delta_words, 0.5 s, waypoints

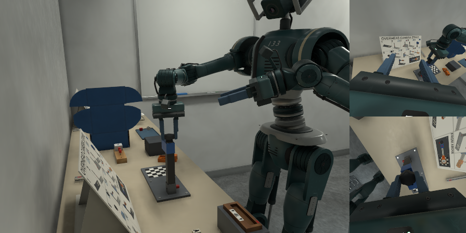R -30 293 994, 0 100 0, -99 0 -15, 36. L 129 123 756, -93 30 23, 24 0 97, 65. Base. Camera 526, -1 22 98, 100 3 0

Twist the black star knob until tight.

R down 1 tipaway 0 open 11 L right 0 B500500500
